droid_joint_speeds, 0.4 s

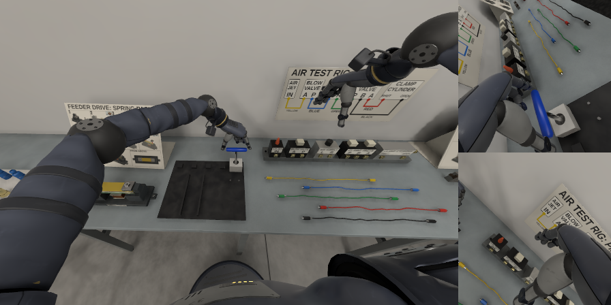R joints 3 111 11 117 95 -60 34, 468 -381 356, 0 0 -100, 100 0 0, 96, tips 15 -12 123, 21 106 124, 4 106 125, -13 107 122, -28 104 102. L joints 88 1 -103 55 129 -55 -60, 564 -125 143, 0 -2 -100, 17 99 -2, 71, tips 15 12 123, 15 -104 124, 7 -43 74, -10 -40 66, -22 -39 59. Torso joints 765. Base. Camera 128 -14 618, 65 -12 -75, -18 -98 0

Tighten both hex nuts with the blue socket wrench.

[0.00, 0.01, 0.01, -0.01, 0.02, -0.01, -0.01, 0.00, 0.000, 0.000, 0.000, 0.000, 0.000, 0.000, 0.000, 0.000, 0.000, 0.000, 0.000, 0.000, 0.000, 0.000, 0.000, 0.26, 0.13, -0.05, 0.33, 0.10, 0.03, 0.20, 0.26, 0.000, 0.000, 0.000, 0.000, 0.000, 0.000, 0.000, 0.000, 0.000, 0.000, 0.000, 0.000, 0.000, 0.000, 0.000, -0.006, 0.000, 0.000, 0.000]
